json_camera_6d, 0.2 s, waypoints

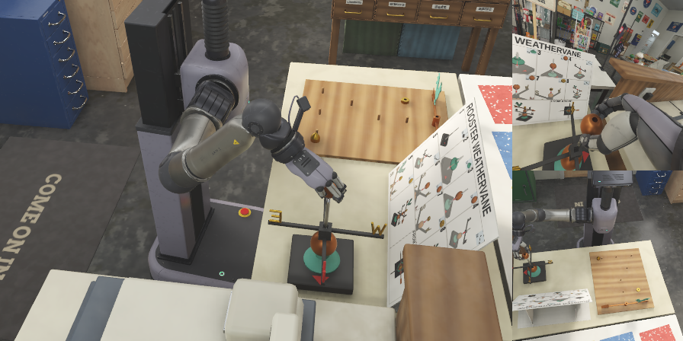R 141 33 1075, 36 47 81, 62 53 -58, 32, tips 12 17 104, 20 61 105, 5 61 105, -9 37 47. Base. Camera 1799, -1 -74 -67
{"arm": {"position": [0.141, 0.033, 1.075], "rotation": [0.701, -0.706, 0.105, 0.618, 0.526, -0.584], "gripper": 0.032, "thumb": [0.012, 0.017, 0.104], "index": [0.020, 0.061, 0.105], "middle": [0.005, 0.061, 0.105], "ring": [-0.009, 0.037, 0.047]}, "base": [0.000, 0.000, 0.000]}

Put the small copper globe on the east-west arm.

{"arm": {"position": [0.141, 0.036, 1.081], "rotation": [0.690, -0.719, 0.084, 0.618, 0.526, -0.585], "gripper": 0.017, "thumb": [0.013, 0.027, 0.102], "index": [0.019, 0.055, 0.104], "middle": [0.005, 0.057, 0.104], "ring": [-0.009, 0.037, 0.047]}, "base": [0.000, 0.000, 0.000]}
